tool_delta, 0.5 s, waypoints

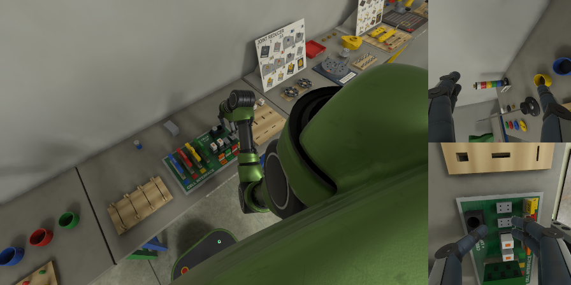R 66 711 535, 4 100 -6, 63 -7 -77, 39, tips 0 -29 145, 12 28 146, -12 27 146. L -705 542 -20, -89 37 26, 35 93 -10, 126, tips 0 75 145, 12 -74 147, -12 -74 147. Base. Head -37 57. Camera 807, 0 84 54, 100 0 0

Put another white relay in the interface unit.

R714452506503501502501t500500500i500500500m500500500 L500500499 B500500500 E501500
